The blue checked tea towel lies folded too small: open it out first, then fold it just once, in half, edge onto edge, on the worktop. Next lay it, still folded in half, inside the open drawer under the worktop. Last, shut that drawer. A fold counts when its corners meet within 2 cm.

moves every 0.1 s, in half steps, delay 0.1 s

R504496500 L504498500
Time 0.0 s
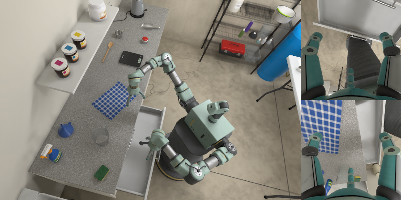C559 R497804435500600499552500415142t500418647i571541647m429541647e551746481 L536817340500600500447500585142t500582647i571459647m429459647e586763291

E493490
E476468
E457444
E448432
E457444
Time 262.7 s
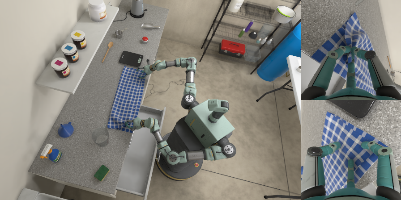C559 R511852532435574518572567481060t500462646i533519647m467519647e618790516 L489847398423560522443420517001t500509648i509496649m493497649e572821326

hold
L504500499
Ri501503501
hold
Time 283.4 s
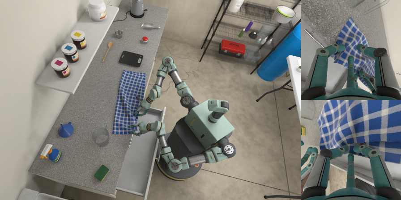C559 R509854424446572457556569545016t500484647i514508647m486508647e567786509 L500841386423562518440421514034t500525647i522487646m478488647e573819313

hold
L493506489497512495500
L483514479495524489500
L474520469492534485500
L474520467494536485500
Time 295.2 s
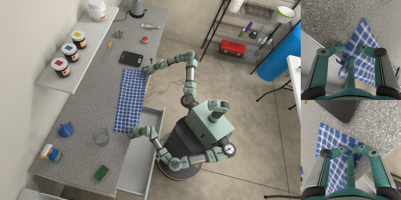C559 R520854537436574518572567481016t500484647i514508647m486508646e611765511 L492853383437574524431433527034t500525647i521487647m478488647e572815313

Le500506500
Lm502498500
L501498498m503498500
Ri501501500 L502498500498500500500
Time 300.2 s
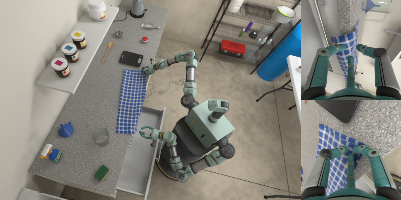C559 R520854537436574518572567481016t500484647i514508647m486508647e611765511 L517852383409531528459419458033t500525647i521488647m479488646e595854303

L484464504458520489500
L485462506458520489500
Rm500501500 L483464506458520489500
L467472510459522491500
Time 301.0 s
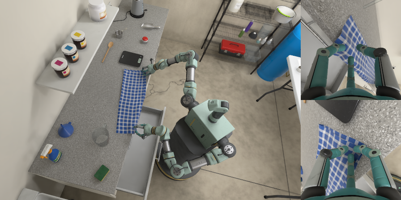C559 R520854537436574518572567481016t500484647i514508646m486508647e611765511 L505845387422556529445417510033t500525647i521488647m479488646e577822304

L448530516484512493500
L475536508
Ri501501501 L492534502498504499500
L500528498
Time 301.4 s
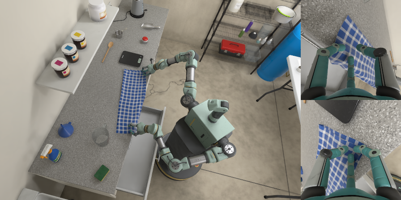C559 R520854537436574518572567481016t500484647i514508646m486508646e611765511 L497850390426561528442421522033t500525647i521488647m479488646e573815311

L502520500
Ri500501501m499501500 L492512500
L482504502500500502500
L472502503
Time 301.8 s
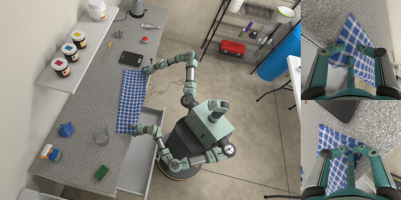C559 R520854537436574518572567481016t500484647i514508647m486508646e611765511 L496853390427562529443421522032t500525647i521489646m478488646e573818311

L470500505500502502500
L468500503500502502500
Ri501501500 L468500503500502502500i501497501
Rm500501501 L468500503501502504500m501498501
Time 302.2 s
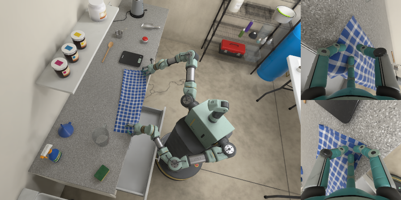C559 R520854537436574518572567481016t500484647i513508647m486508646e611765511 L490853391426561530444421523032t500525647i520490646m478489646e573817314

L468498503
L468498503i502496501
L468500503500502502500
L468500503
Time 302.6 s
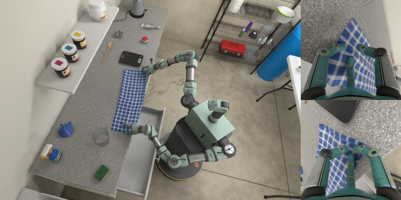C559 R520854537436574518572567481016t500484647i514508647m486508647e611765511 L485853391426560530445420523032t500525647i521489646m479488647e572816317

L470500505500502502500i502496501
L480500501m499498501
L490500500
Lm499498500
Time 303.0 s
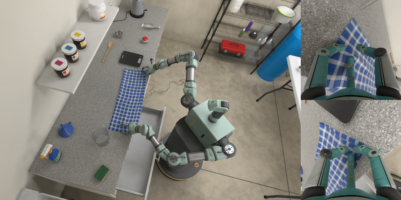C559 R520854537436574518572567481016t500484647i514508647m486508647e611765511 L480853392426559531446419523032t500525647i521488646m479488647e571815321

Ri501501500m500501500
hold
hold
hold
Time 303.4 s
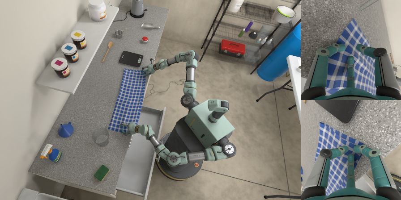C559 R520854537436574518572567481016t500484647i514508646m486508647e611765511 L480853392426559531446419523033t500525647i521488646m479488647e571815321

hold
Li503496501
hold
L510500498
L518502498
L526502496
L530502497i502496502
L532500497
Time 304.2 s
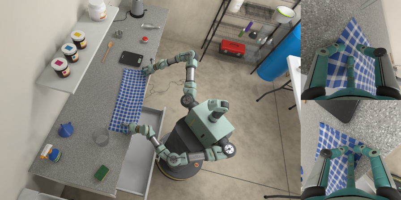C559 R520854537436574518572567481016t500484647i514508646m486508647e611765511 L481853392426559531446419523033t500525647i522488646m479488646e571816320

L532500497
Ri500500501 L526500496i500495501m500498501
hold
hold
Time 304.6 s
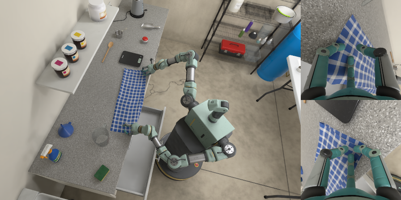C559 R520854537436574518572567481016t500484647i514508647m486508647e611765511 L486853391425559531446419523034t500525647i523488647m479488647e572817316

L506502499i500495500
Ri500501500 Li499495500
hold
hold
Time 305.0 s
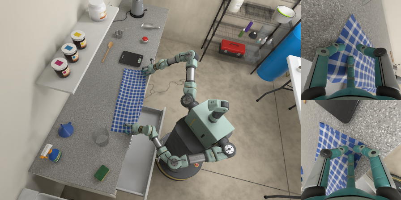C559 R520854537436574518572567481016t500484647i514508647m486508647e611765511 L486853391425559531446419523033t500525647i522488647m479488647e572817316

L510486498502500501500t500503500i502493501m497496500
L519472493503498505500t500505500i505491500m493494500
Rm499501500 L544462486505494513500i506491500m492494500e514520464
Ri501501500 L571460479507490523500i505496500m496499500
L592466472511486530500i501503500m500501500
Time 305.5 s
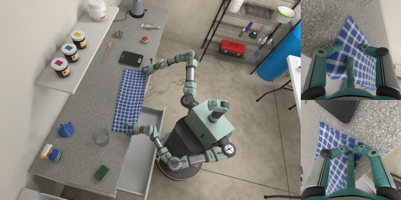C559 R520854537436574518572567481016t500484647i514508647m486508646e611765511 L489850390424557531448418522045t500529647i525481647m474483647e573817313

L598476471513486536500i499505500m501502500
L596496473514484540500
L591520476514484542500m501501500
Rm500500501 L584544480514484542500
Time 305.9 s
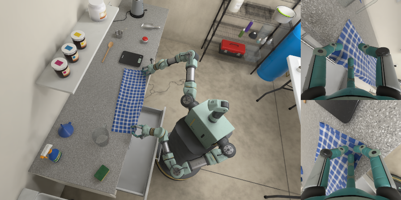C559 R520854537436574518572567481016t500484647i514508647m486508646e611765512 L503846386412539528463408513045t500530647i526484647m473484647e580830304

L574560483512488542500
L553578488509492537500
L532588495507496531500
L514568499505498519500
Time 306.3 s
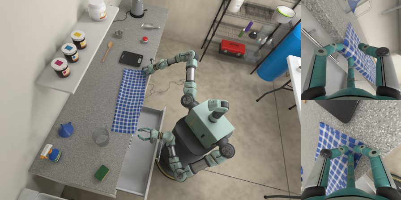C559 R520854537436574518572567481016t500484647i514508646m486508647e611765511 L515854382404516523484401504044t500530647i526485647m474485647e593851302

L507538503
Ri500501500
hold
Rm499501500
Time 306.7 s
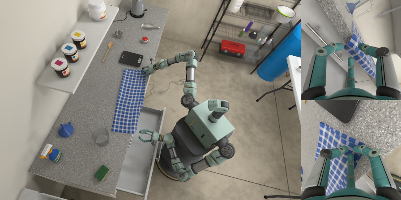C559 R520854537436574518572567481016t500484647i514508646m486508647e611765512 L517863382403507522493400502044t500530647i526485647m474485647e598857303

hold
L499500504501500506500
L492508518503500512500
L486514530504500518500
Rm500501500 L482514535505502519500
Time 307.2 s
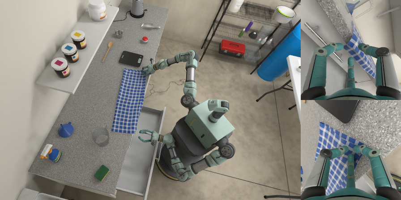C559 R520854537436574518572567481016t500484647i514508646m486508647e611765512 L516863383403505522495400501044t500530647i526485647m474485647e598858304

L478510530502502516500
L474504521502500510500
Ri500501501 L472498513
L471494509
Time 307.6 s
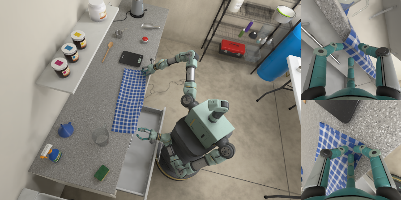C559 R520854537436574518572567481016t500484647i514508646m486508646e611765512 L512865388403495523504400499044t500530647i526485647m474485647e598860311

L475490506
L481486505
L488482503
Ri501500500m500502500 L494478501
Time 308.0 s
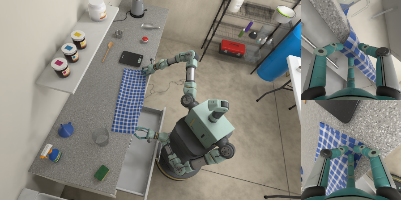C559 R520854537436574518572567481016t500484647i514508647m486508646e611765512 L508864390403495522505400499044t500530647i526485647m474485647e595859313

L498476500
L500474498
Rm500501501 L501474498
L503474495
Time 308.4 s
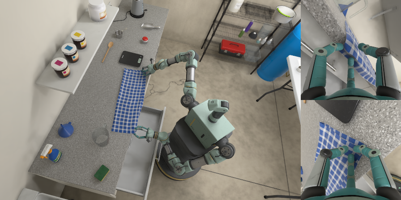C559 R520854537436574518572567481016t500484647i514508647m486508646e611765512 L507861390403495522505400499044t500530647i526485647m474485647e594857313

L503480497
hold
Ri500501500
L502496500
